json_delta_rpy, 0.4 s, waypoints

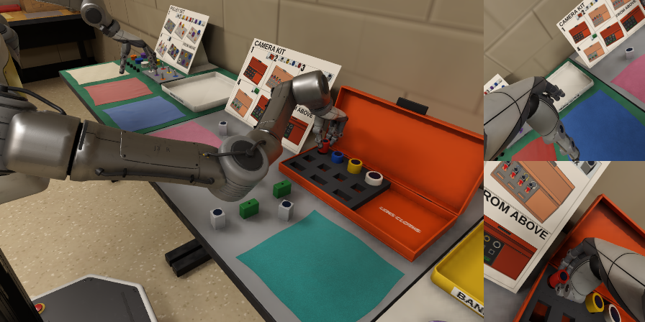R 855 -154 65, 0 0 -100, 100 5 0, 22, tips 15 29 134, 25 68 135, 7 66 136, -11 46 60. L 494 485 179, 0 0 -100, -100 0 0, 104, tips 9 10 133, 25 -112 135, 6 -113 135, -11 -113 131. Base. Camera 174 -764 585, 44 71 -56, 85 -53 0

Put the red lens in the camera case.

{"right": {"position": {"x": 1.8, "y": 0.7, "z": -3.3}, "grip": 0.07, "thumb": {"thumb_x": 0.4, "thumb_y": 13.4, "thumb_z": -3.1}, "index": {"index_x": -0.4, "index_y": -6.2, "index_z": -1.7}, "middle": {"middle_x": -0.7, "middle_y": -7.2, "middle_z": -2.8}, "ring": {"ring_x": 0.0, "ring_y": -0.1, "ring_z": 0.3}}, "left": {"rotation": {"roll": 0.1, "pitch": 0.0, "yaw": 0.1}}, "base": {"forward": 0.1, "left": -0.3, "turn_left": 0.0}}
